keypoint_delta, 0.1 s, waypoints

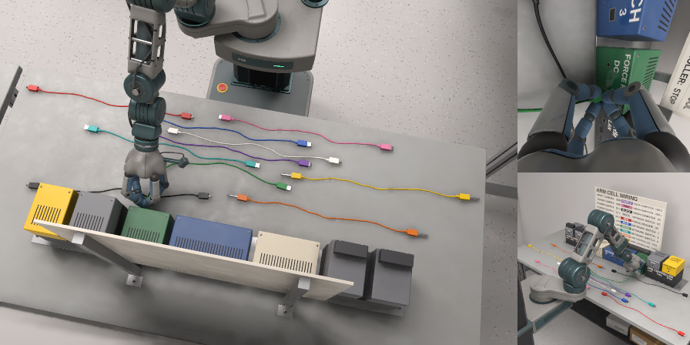R -289 1192 340, -13 71 -69, -76 -52 -39, 9, tips 0 -19 155, 9 0 151, 0 9 151, -20 0 156. Base. Camera 1248, 1 94 34, 100 -1 0

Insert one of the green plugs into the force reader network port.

R499502489492492493506500501t500522487i478500483m500478483r536500474 B500500500
